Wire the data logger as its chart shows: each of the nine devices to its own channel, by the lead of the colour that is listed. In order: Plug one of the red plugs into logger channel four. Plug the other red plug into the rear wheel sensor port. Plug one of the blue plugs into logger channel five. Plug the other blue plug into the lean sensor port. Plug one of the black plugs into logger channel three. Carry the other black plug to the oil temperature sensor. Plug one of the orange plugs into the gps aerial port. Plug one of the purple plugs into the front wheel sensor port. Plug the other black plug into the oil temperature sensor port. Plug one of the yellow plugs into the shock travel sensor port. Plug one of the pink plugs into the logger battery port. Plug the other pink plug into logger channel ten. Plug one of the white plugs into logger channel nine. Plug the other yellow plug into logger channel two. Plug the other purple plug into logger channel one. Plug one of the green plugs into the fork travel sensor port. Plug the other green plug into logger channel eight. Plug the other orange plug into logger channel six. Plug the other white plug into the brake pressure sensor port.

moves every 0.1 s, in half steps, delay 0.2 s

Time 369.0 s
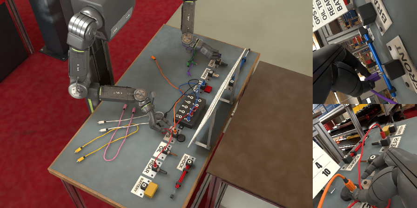C552 R508833480588540473469504405011t513522604i513556605m505536562r492534555l482533550e404803521 L581830597589541522476500597000t513470604i515454606m506462556r492465549l482466545e535756659

L497508500
L496506501
L496504501
L494502500
L492502500
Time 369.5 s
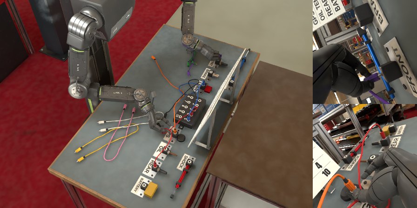C552 R508833480588540473469504405011t513523604i513556605m505536562r492534555l482533550e404803521 L582831597589541522476501597000t512469604i515454606m506462556r492465549l482466545e535756659

L492504500
hold
hold
hold
L494504503
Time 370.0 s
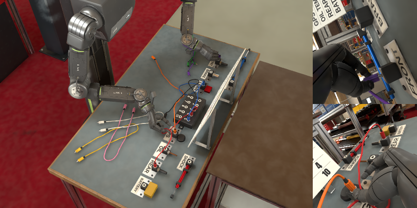C552 R508833480588540473469504405011t513522604i513556605m505536562r492534555l482533550e404803521 L581832597589541522476501597000t511469604i515454606m506462556r492465549l482466545e535757659

L493504504
L493506504
L496506504
hold
hold
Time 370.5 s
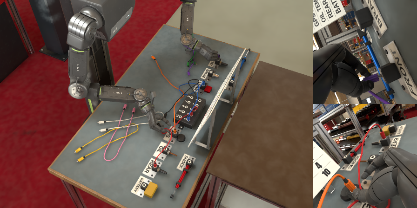C552 R507833480588540473469504405011t513523604i513556605m505536562r492534555l482533550e404803521 L580832597589541522476501597000t511469604i514454606m506462556r492465549l482466545e535757659

L497506503t502492498i501509497
Lt503486496i502515494
L497510503t504482493i503520491m500500499r500499499l500500499
L499514501t504482493i503521490m500500498l500499498
L499516504r500499498
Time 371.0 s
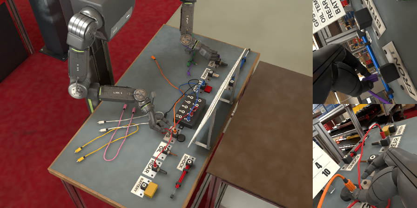C552 R507833480588540473469504405011t513522604i513556605m505536562r492534555l482533550e404803521 L580832597589541522476501597000t511467604i515453606m506462556r492465549l482466545e535757659

L497518506m500500498
L499518507e493510507
hold
L499516510
hold
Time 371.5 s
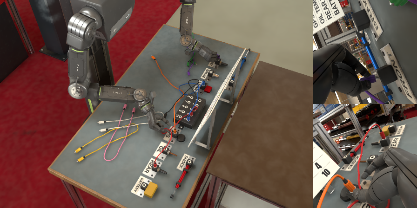C552 R507833480588540473469504405011t513522604i513556605m505536562r492534555l482533550e404803521 L579834597589540522476501597000t506466603i513453606m506462553r492464547l482465543e534759659

hold
hold
L499510507t509486495i504520492l500500499
L499508507t508490497i503517494
L500504506t508492498i503515495
L500502506t508493498i503514495
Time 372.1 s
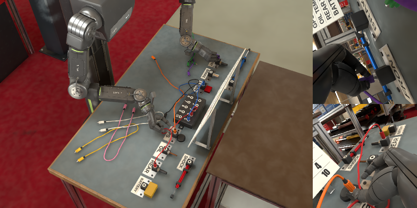C552 R507833480588540473469504405011t513522604i513556605m505536562r492534555l482533550e404803521 L579834597589540522476501597000t505466603i513452606m506462553r492464547l482465543e533759659

Lt507494499i502513496
Lt506495499i500512496
Ll501500501
Lt505494499m500500501r500500501
Lt505494499i502510497
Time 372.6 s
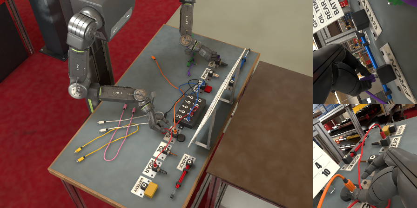C552 R507833480588540473469504405011t513522604i513556605m505536562r492534555l482533550e404803521 L579833597589541522476501597000t508468604i513452606m506462553r492464547l481465542e533759660

Lm500500502l500501501
Lt504492498i502512496r500501501l500501502
L499506504t504486495i503518493
L499508504t505481493i504522491l500499500
L497512506i504522490m500500499r500499499l500499499
L497516506t505482493m500500498
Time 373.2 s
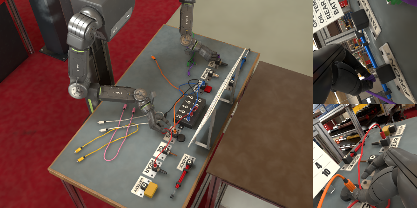C552 R507833480588540473469504405011t513522604i513556605m505536562r492534555l482533550e404803521 L579834598589541522476501597000t510468604i513453606m506462555r492465549l482466545e533759660

L499518507t505482493i504523490r500499498l500500499
L499518507l500500499
hold
hold
hold
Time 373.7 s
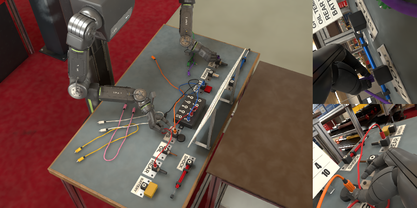C552 R507833480588540473469504405011t513522604i513556605m505536562r492534555l482533550e404803521 L579835598589540521476501597000t508466604i514452607m506462553r492464547l482465543e533760659

L499510507
hold
hold
L499504507t506490496i503516493m500500502r500501501l500500501
L499498507t505503500i500503498m500501506r500501503l501502503
Lt504511501i498492499m500501507r500503506l501502506
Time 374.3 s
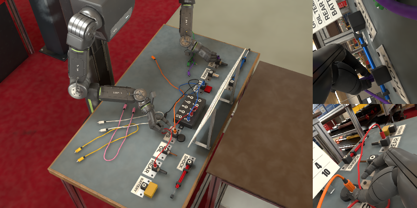C552 R507833480588540473469504405011t513523604i513556605m505536562r492534555l482533550e404803521 L579835598589540521476501597000t508466604i514452607m506462554r492464547l481465543e533760659

L497500506t503513501i498492499m500500505r500501507
L490500501i498492498
L482496496t500505500i499496499m500500502
L472492491t500501500i500499500l500500501
L466488491
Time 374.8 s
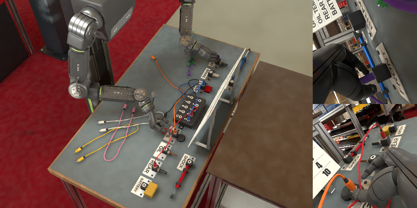C552 R508833480588540473469504405011t513523604i513556605m505536562r492534555l482533550e404803521 L578835598589541522476501597013t513478605i512443605m506463561r492466555l482467549e533760660

L465482493
L467480493i500501500
L479486496e494500511
L489494497
hold
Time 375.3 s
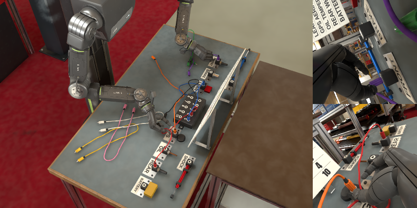C552 R508833480588540473469504405011t513522604i513556605m505536562r492534555l482533550e404803521 L572831597589541522476500597013t513478605i513443605m506463562r492466555l482467550e533759662

hold
hold
R493490499t500502500i500499500
R489480500500498500500t500506499i500494499m500500499r500500499l500500499
R483470506501492504500t500501500i500499500m499500500r499500500l501500500
R482468513501484510500t500506499i500494499m500500499r500500499l500500499
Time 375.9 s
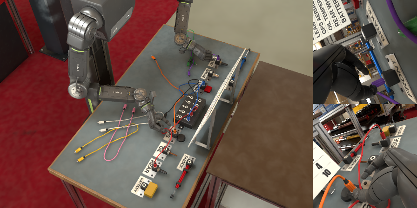C552 R507832480588540473469504405010t513523604i513556605m505536562r492534555l482533550e403803521 L571831597589541522476500597013t513478605i513443605m506463562r492466555l482467550e532760663

R483470517503478517500t500498501i500502501m500500501r500500501l500500501
R486476520504472521500
R489482523503468523500
R493484524501464524500e477462429
R496488527501462527500t500499500
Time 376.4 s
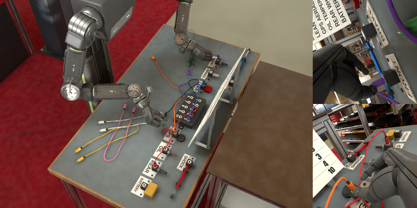C552 R504825484585551489485503401008t513525605i513554606m505536563r492533556l482533550e395798513 L571831597589541522476500597013t513478605i513443605m506463562r492466555l482467550e532760663

R497490525501462527500
R500494525499462527500
R501496524497464525500
R503498525496464527500
R501498524494462525500
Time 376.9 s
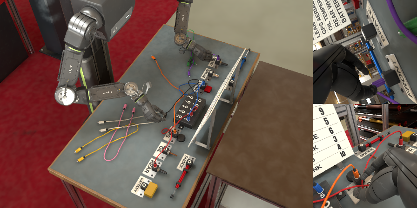C552 R503824490573567511512502401009t513524605i513555606m505536563r492533556l482533551e394791499 L571831596589541522476500597013t513478605i513443605m506463562r492466555l482467550e532759663

R501500524493462527500
R503500523491462525500
R503500523490464524500e526466452
R503502523489464525500
R503502523487464524500
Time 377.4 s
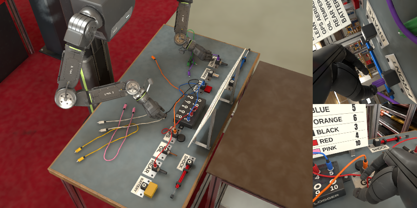C552 R503824495556580523536502407009t513524605i513555606m505536563r492533556l482533551e397785491 L571831596589541522476500597013t513478605i513443605m506463562r492466555l482467550e532759663

R503502523486462523500
R501504524484462521500
R503506525484464521500
R504508527483464520500
R507508527483464520500
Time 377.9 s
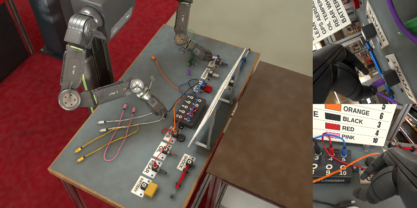C552 R504825501532591526562501422009t513524605i513555606m505536563r492533556l482533551e404780483 L571831596589541522476500597013t513478605i513443605m506463562r492466555l482467550e532759662

R507510527482464518500
R506512525480464517500
R504516527479464516500
R506518528477464514500
R506520525479464513500
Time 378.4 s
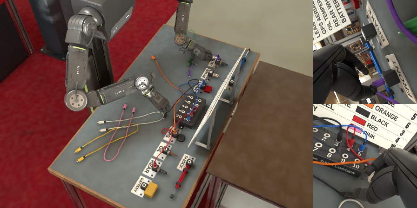C552 R505827506512598518581501441009t513524605i513555606m505536563r492533556l482533551e411780481 L571831596589541522476500597013t513478605i513443605m506463562r492466555l482467550e532759662

R507522524477466511500
R508526520480470508500
R507528516484476507500
R504528510490484504500
R504526504493490501500
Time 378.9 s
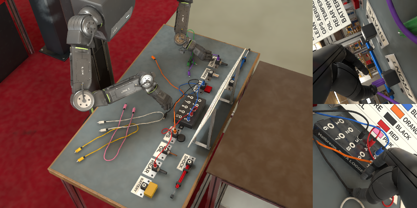C552 R506831510502600505592500461009t513524605i513555606m505536563r492533556l482533551e416782482 L571831596589541522476500597013t513478605i513443605m506463562r492466555l482467550e532759663

R501518501
hold
R499504501500500500500
hold
hold
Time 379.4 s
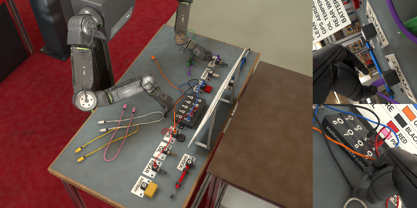C552 R507835511500600501594500467009t513524605i513555606m505536563r492533556l482533551e418783483 L571831596589541522476500597013t513478605i513443605m506463562r492466555l482467550e532759663

hold
hold
R500498500
R500496500
R500496500
R499498501
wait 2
R501514501e507500499
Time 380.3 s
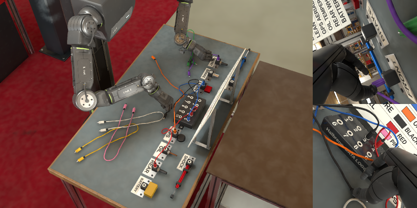C552 R507834511500600501594500466009t513524605i513555606m505536563r492533556l482533551e418783483 L571831596589541522476500597013t513478605i513443605m506463562r492466555l482467550e532759663

R503528503
R501536504
R499538504
R497534500
R497526497
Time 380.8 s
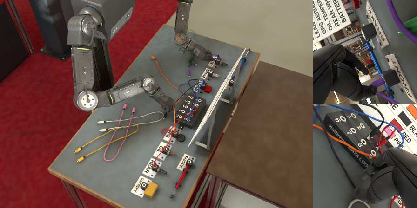C552 R508840512500600501594500466009t513524605i513555606m505536563r492533556l482533551e419784485 L571831596589541522476500597013t513478605i513443605m506463562r492466555l482467550e532759663

R496516490
R493510484
R490504482
R487504482
R489504483
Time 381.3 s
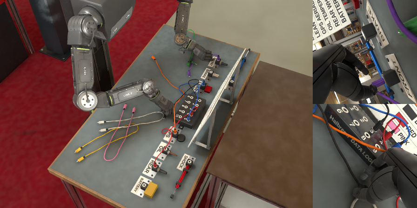C552 R507843510500600501594500467009t513524605i513554606m505536563r492533556l482533551e418784485 L571831597589541522476500597013t513478605i513443605m506463562r492466555l482467550e532759663

R490504487i499501500
R492504492
hold
hold
Rt499499500i499501500
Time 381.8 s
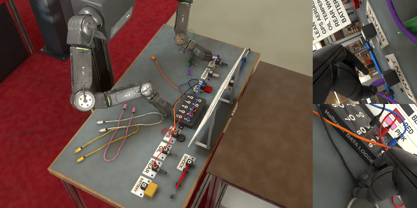C552 R505843507500600501594500467009t513524605i513555606m505536563r492533556l482533551e416783483 L571831597589541522476500597013t513478605i513443605m506463562r492466555l482467550e532759663

Ri499501499
hold
R499504496
R499506496t499502500i500499500
Rt499505500i500497501
Rt499505500
Rt499506500i501496500
Rt500505500i501494500
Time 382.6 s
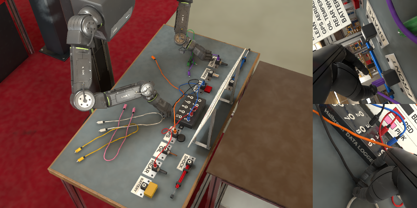C552 R505843507500600501594500467006t513527605i513554606m505536563r492533556l482533551e416783483 L571831597589541522476501597013t513478605i513443605m506463562r492466555l482467550e532759663

Rt500505500i501494500
Rt500502499i500498499
Rt500508498i501492498m500500498r500500499l500500499
Rt500510497i501490497m500500497r500500497l500500498
hold
R496506499499500501500m500500497l501500498
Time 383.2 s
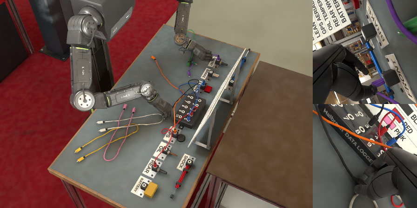C552 R506843507501600501594500467001t513530605i513552606m505537561r492533555l482533550e416783483 L571831597589541522476500597013t513478605i513443605m506463562r492466555l482467550e532760663

R497506500490500504500m500500497r500500498l501500498
R499506501480500508500
R500506506469500511500
R500506506460500514500m500500498r500501498l500500498
R501506507458500517500e547522524
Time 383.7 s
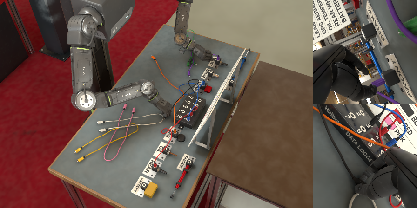C552 R506843507498600494594500467001t513530605i513551606m505537558r492533552l483533547e417784484 L571831597589541522476500597013t513478605i513443605m506463562r492466555l482467550e532759663

R506504511458500514500e541530538
R508504511463498511500e498574600
R500506506469500511500e472586627
R490508499477504511500e470564603
R487506496484504507500
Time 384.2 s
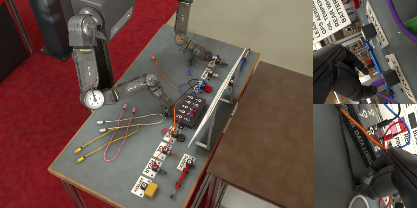C552 R507842508488592464595499468001t512530605i513551606m505537556r492534550l482533545e422796499 L571831596589541522476500597013t513478605i513443605m506463562r492466555l482467550e532760663

hold
hold
hold
hold
R494496494e494500500
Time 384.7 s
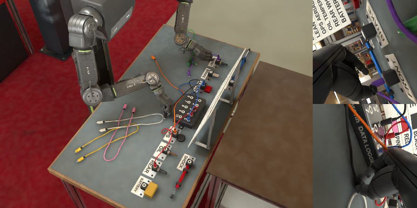C552 R506842507485589458594500466001t512530605i513551606m505537556r492534550l482533545e420799506 L571831597589541522476500597013t513478605i513443605m506463562r492466555l482467550e532759663

R492488486503500500500e484500499
R487474470508500497500e473496493
R483464455516500493500
R479460439524502490500t502509498i501492498r499501499l500501500
R477458426533506487500
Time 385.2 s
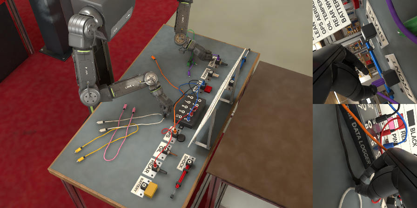C552 R504839503486591462594500466001t512530605i513551606m505537556r492534550l482533545e416799505 L571831597589541522476500597013t513478605i513443605m506463562r492466555l482467550e532759663

R479464425537512486500
R479470431538518485500
R482478439537522483500
R483482443534524483500
R485484448533526482500
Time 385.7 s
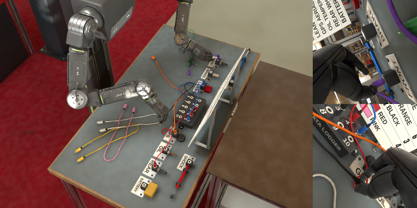C552 R500832490493599486591500459001t513531605i513551606m506537556r491535549l482534545e408793496 L571831596589541522476500597013t513478605i513443605m506463562r492466555l482467550e532759663

R483486449531528480500
R483488452528530480500
R482490453527530479500
R483492455527530479500
R485494456525530477500
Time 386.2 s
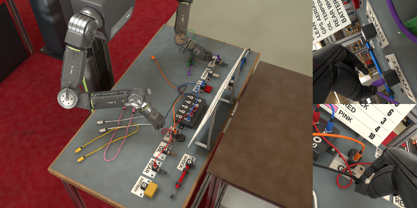C552 R497828479509599512580500440001t513531605i513551606m506537556r491535549l482534545e399788494 L571831596589541522476500597013t513478605i513443605m506463562r492466555l482467550e532759663

R486496458524532476500
R486496458521532476500
R486496460521532476500
R487498465520532475500
R489500466518532473500
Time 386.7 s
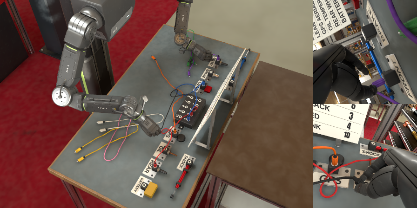C552 R495827470528593524565500424001t513531605i513551606m505537556r491535549l482534545e394789496 L571831596589541522476500597013t513478605i513443605m506463562r492466555l482467550e532759663

R490502465517532472500
R490502467514532472500
R492502469514534472500
R492502472513534470500
R492504475511534469500
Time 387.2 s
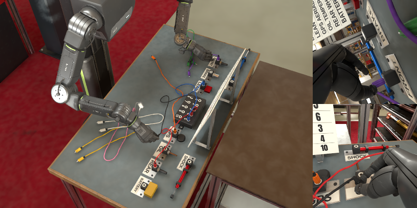C552 R494826462555579526543500410001t513531605i513551606m506537556r491535549l482534545e392793505 L571831596589541522476500597013t513478605i513443605m506463562r492466555l482467550e532759663

R493506476509534469500
R496508479507534470500
R500508480506534469500
R503508480506534469500
R507508484503534469500
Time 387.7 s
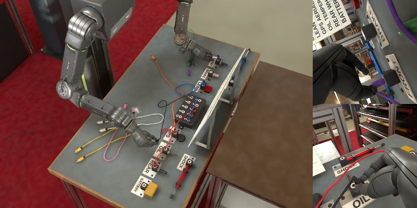C552 R493826457575564516521500402001t513531605i513551606m506537556r491535549l482534545e394798515 L571831596589541522476500597013t513478605i513443605m506463562r492466555l482467550e532759663

R509510486501534470500
R513512490500534469500
R520516494497534469500
R528518503497532472500
R535518513497526477500
